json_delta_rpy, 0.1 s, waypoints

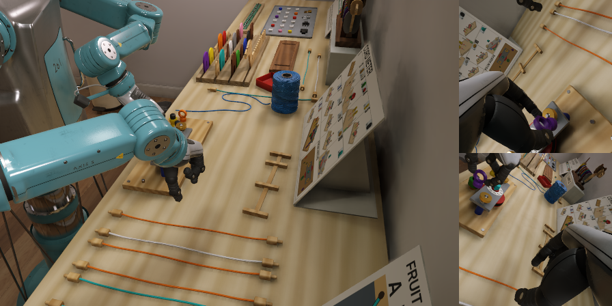R 390 -340 152, 0 0 -100, 62 79 0, 25, tips 15 19 124, 15 75 125, 7 43 74. L 317 -126 132, -6 25 -97, -90 40 15, 11, tips 16 -27 124, 15 -63 125, 6 -45 63. Base. Camera 376 -909 643, 14 79 -59, 98 -18 -1

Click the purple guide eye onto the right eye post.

{"right": {"position": {"x": 0.3, "y": 0.2, "z": -0.2}, "rotation": {"roll": 0.2, "pitch": -0.1, "yaw": 0.3}, "thumb": {"thumb_x": -0.1, "thumb_y": -0.1, "thumb_z": 0.0}, "index": {"index_x": 0.1, "index_y": -0.6, "index_z": 0.0}, "middle": {"middle_x": 0.0, "middle_y": 0.0, "middle_z": 0.1}}, "left": {"position": {"x": -26.6, "y": -22.6, "z": -35.5}, "rotation": {"roll": -0.8, "pitch": -0.2, "yaw": 1.2}, "grip": 0.00, "thumb": {"thumb_x": 0.1, "thumb_y": -8.2, "thumb_z": -1.9}, "index": {"index_x": 0.7, "index_y": 6.6, "index_z": -1.3}, "middle": {"middle_x": 0.0, "middle_y": 0.0, "middle_z": -0.1}}, "base": {"forward": -0.5, "left": 0.0, "turn_left": 0.0}}
